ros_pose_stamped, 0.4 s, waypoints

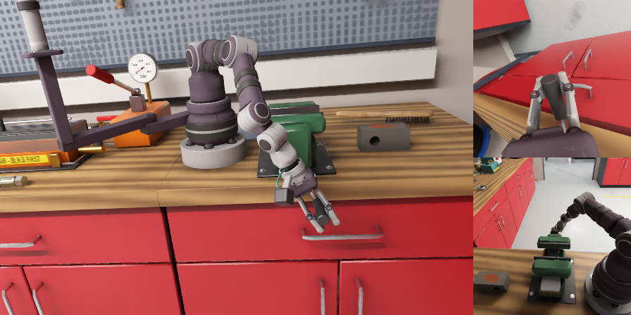R 365 -22 845, 33 33 -88, -63 -63 -47, 20. Camera 716 -488 1201, -74 57 -36, 64 76 -9
pose: {position: {x: 0.3648, y: -0.0219, z: 0.8451}, orientation: {x: -0.897, y: 0.372, z: -0.093, w: 0.222}}
gripper: {position: 0.0198}

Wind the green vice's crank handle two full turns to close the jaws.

pose: {position: {x: 0.3059, y: -0.0813, z: 0.8513}, orientation: {x: -0.896, y: 0.374, z: -0.093, w: 0.223}}
gripper: {position: 0.0005}
